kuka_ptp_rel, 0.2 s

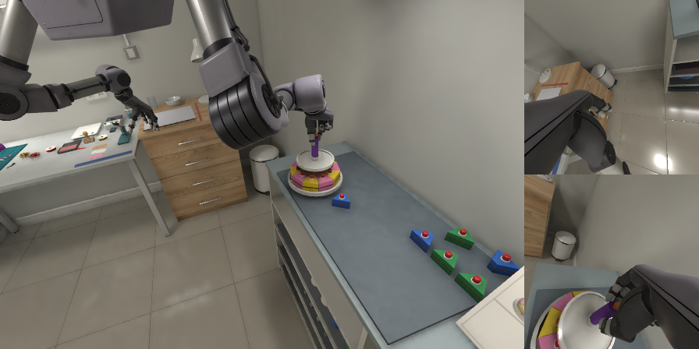R joints -35 29 119 15 -45 14, 305 -371 193, -1 -1 -100, 100 7 -1, 28, tips 15 25 124, 22 69 125, 5 68 125, -11 40 66, -27 38 59. L joints -46 13 135 6 -72 6, 167 305 212, -33 4 -94, -94 5 34, 96, tips 15 12 123, 26 -105 124, 5 -106 125, -16 -106 122, -40 -102 103. Torso joints 718. Base. Camera -419 -599 604, 69 43 -58, 46 -88 -11

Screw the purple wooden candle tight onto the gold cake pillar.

R: PTP_REL {A1 0.66, A2 10.89, A3 -1.19, A4 25.95, A5 2.33, A6 -27.44}
R: GRIP(28.3)
L: PTP_REL {A1 -0.09, A2 0.29, A3 0.03, A4 0.08, A5 0.07, A6 0.23}
